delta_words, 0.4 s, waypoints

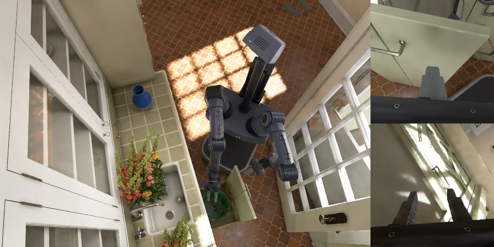R 117 1788 230, -8 32 -94, 86 -47 -23, 46. L 381 1732 411, -65 71 -28, -39 0 92, 0. Camera 2443, -4 90 43, 100 4 0

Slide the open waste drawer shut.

R left 10 up 90 away 40 tipnear 2 cw 18 tipright 16 L left 40 down 10 near 10 tipaway 0 open 1
